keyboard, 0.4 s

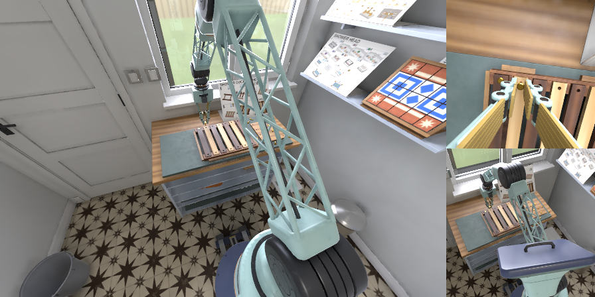R -127 638 857, 0 100 0, 95 0 31, 14. Camera 749, 0 74 68, 100 0 0

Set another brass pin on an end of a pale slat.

> d2 f10 s5 x14
